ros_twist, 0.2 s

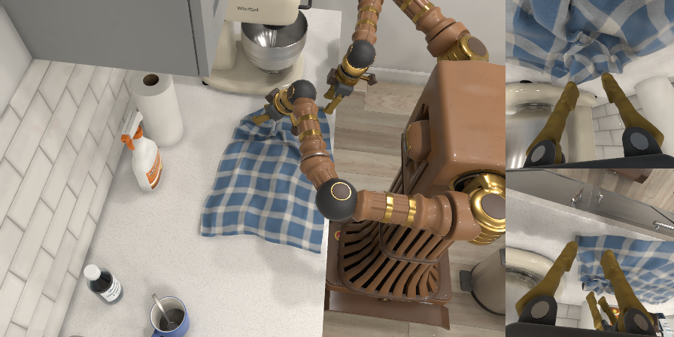R 376 -162 66, 25 0 -97, 0 100 0, 41. L 564 -88 67, 47 -28 -83, 50 86 0, 40. Camera 487 723 1118, 7 -51 -86, -99 -14 0

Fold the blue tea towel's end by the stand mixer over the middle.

right_twist: {linear: {x: 0.002, y: 0.002, z: -0.002}, angular: {x: 0.00, y: 0.00, z: 0.00}}
right_gripper: {position: 0.041}
left_twist: {linear: {x: 0.003, y: -0.002, z: 0.007}, angular: {x: 0.00, y: 0.00, z: 0.00}}
left_gripper: {position: 0.040}
